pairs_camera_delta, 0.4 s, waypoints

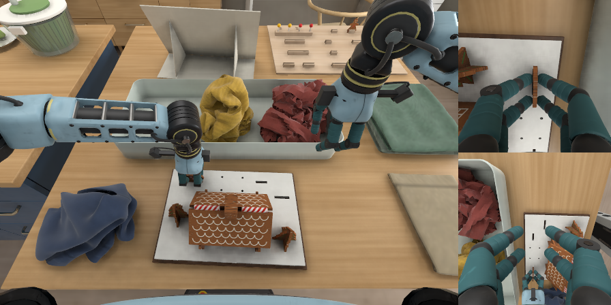R 201 -32 438, 0 57 82, 0 82 -57, 29, tips 19 -23 131, 19 22 131, -19 22 131, -19 -22 131. L -100 66 596, -5 55 83, 2 -83 56, 4, tips 19 11 130, 19 -10 131, -19 -10 131, -19 10 131. Base. Head 0 55. Camera 580, 0 -57 -82

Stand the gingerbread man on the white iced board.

R: position x=+0 y=+0 z=+0 grip=+1 thumb thumb_x=+0 thumb_y=+0 thumb_z=+0 index index_x=+0 index_y=+0 index_z=+0 middle middle_x=+0 middle_y=+1 middle_z=+0 ring ring_x=+0 ring_y=+0 ring_z=+0 | L: position x=-15 y=-46 z=-70 grip=+16 thumb thumb_x=+0 thumb_y=+8 thumb_z=+0 index index_x=+0 index_y=-10 index_z=+0 middle middle_x=+0 middle_y=-9 middle_z=+0 ring ring_x=+0 ring_y=+9 ring_z=-1 | base forward=+0 left=+0 turn_left=+0.0
